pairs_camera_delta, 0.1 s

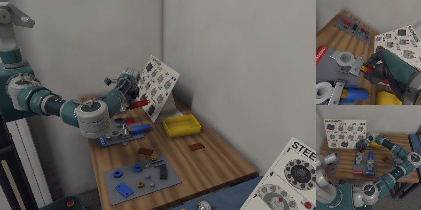R -145 1 1139, 2 89 46, -14 -45 88, 24, tips 11 26 124, 21 64 125, 2 66 125, -10 43 56, -22 42 51. Base. Camera 1530, -1 -89 -46

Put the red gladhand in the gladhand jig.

position x=-19 y=+5 z=+22 rotation rx=-0.5 ry=-10.3 rz=-5.0 grip=-15 thumb thumb_x=+6 thumb_y=+44 thumb_z=-22 index index_x=-1 index_y=-24 index_z=-10 middle middle_x=+3 middle_y=-22 middle_z=-10 ring ring_x=+0 ring_y=+0 ring_z=+0 little little_x=+0 little_y=+0 little_z=+0 | base forward=+0 left=+0 turn_left=+0.0
